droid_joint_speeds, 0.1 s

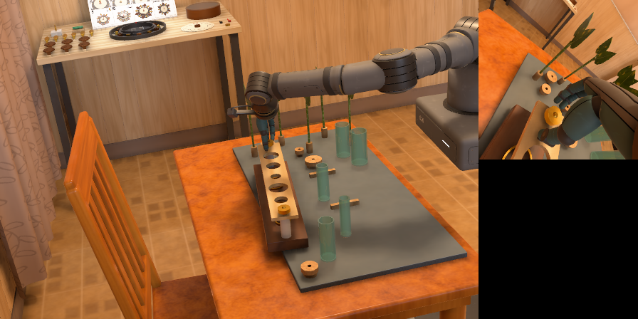R joints -33 90 -81 64 48 75 83, 563 -121 112, 0 0 -100, -27 -96 0, 47, tips 13 9 104, 17 70 106, 3 69 105. Torso joints 571. Base. Camera 752 1483 845, -6 -90 -43, -99 12 -11

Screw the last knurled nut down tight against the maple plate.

[-0.34, -0.11, 0.06, 0.67, 0.21, -0.77, -1.03, 0.41, 0.000, 0.000, 0.000, 0.000, 0.000, 0.000, 0.000, 0.000, 0.000, 0.008, 0.000, 0.000, 0.00]
